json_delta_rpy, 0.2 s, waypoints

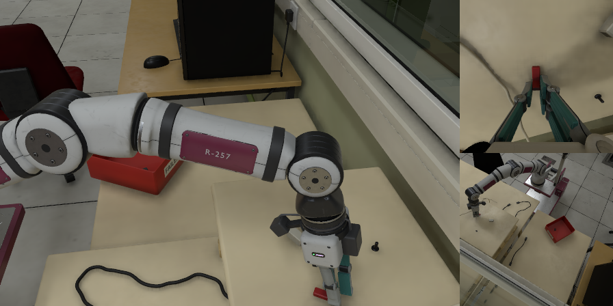R 1050 -216 255, 21 -14 -97, 56 83 0, 13. Camera 828 -595 839, 11 79 -60, 99 -14 -1

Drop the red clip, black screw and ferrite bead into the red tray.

{"arm": {"position": {"x": -0.8, "y": 1.1, "z": 5.9}, "rotation": {"roll": 0.0, "pitch": -0.1, "yaw": 0.0}, "grip": 0.00}}
